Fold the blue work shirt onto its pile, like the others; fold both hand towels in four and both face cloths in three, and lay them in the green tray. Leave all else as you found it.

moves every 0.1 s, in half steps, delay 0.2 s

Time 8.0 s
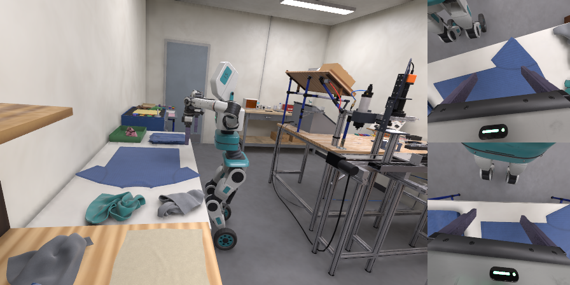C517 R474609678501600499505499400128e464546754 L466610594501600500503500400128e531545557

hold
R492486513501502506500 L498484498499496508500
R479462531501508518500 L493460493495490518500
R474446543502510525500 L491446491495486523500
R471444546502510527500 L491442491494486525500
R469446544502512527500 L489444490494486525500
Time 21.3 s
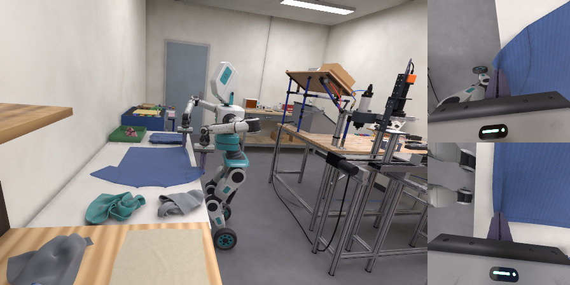C517 R451654698499600499401499483002e462559769 L497650577500600498401500485003e567562556

R544488506 L542478506501500494500
R543488508 L540476506501500490500e524492514
R542488506 L539474508504500488500e520496513
R542486506 L542472506504500486500e519498511
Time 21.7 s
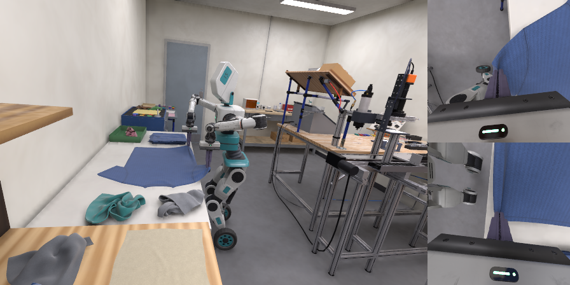C517 R461651700499600499401499483002e464555771 L506646579503600499401502485003e575558561

R544488506 L540470506502500484500e509496505
R540488506 L535472507502500484500
R530490504 L528478504502500488500
R522494503 L520484503501500492500
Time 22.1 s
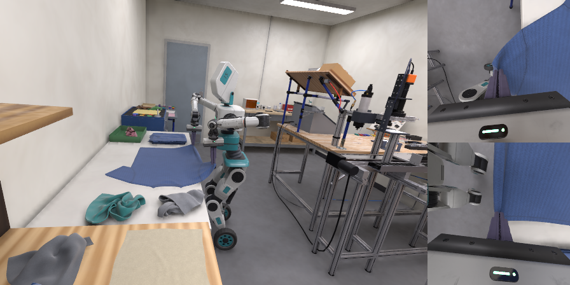C517 R470648701499600499401499483002e465552772 L514639580512599501402512485003e578557563

R512498502 L510492501
R504500501 L502498500500500498500
L500500500
hold
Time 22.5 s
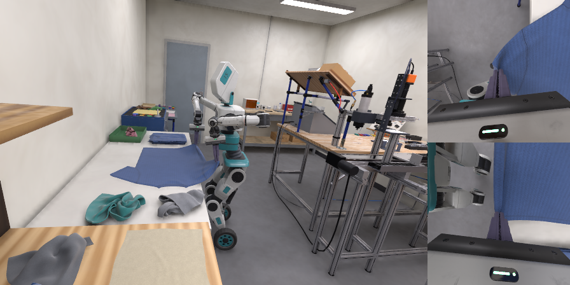C517 R474647702499600499401499483002e465552772 L518636581517598502403517485003e579556563

hold
R500500500502500500500
hold
hold
R496498501500500498500 L490492499
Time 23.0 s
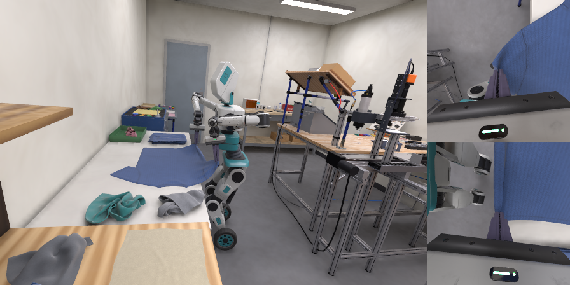C517 R474647702499600500401499483002e465552771 L518636581518598502403518485003e579556563

R492496501 L478484497
R488494498501500496500 L468476495
R486492498501500494500 L462472495
R484492498501500494500 L458472494
